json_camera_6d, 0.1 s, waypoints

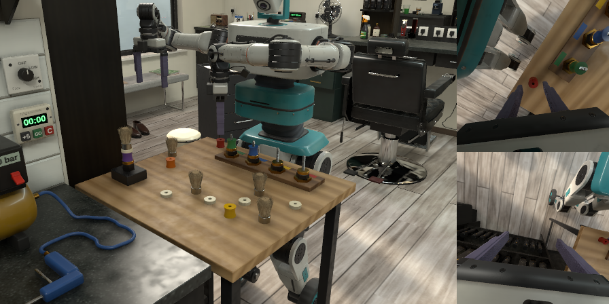R -296 -272 1653, 0 93 37, 80 23 -56, 128. L -27 -83 1485, 0 93 37, 1 37 -93, 54. Base. Camera 542, 0 -93 -37
{"right": {"position": [-0.296, -0.272, 1.653], "rotation": [0.605, -0.294, 0.740, 0.796, 0.227, -0.561], "gripper": 0.128}, "left": {"position": [-0.027, -0.083, 1.485], "rotation": [1.000, -0.006, 0.009, 0.011, 0.372, -0.928], "gripper": 0.054}, "base": [0.000, 0.000, 0.000]}

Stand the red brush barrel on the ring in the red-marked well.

{"right": {"position": [-0.296, -0.271, 1.652], "rotation": [0.606, -0.294, 0.740, 0.796, 0.227, -0.562], "gripper": 0.128}, "left": {"position": [-0.027, -0.052, 1.496], "rotation": [1.000, -0.008, 0.024, 0.025, 0.372, -0.928], "gripper": 0.054}, "base": [-0.001, 0.000, 0.000]}
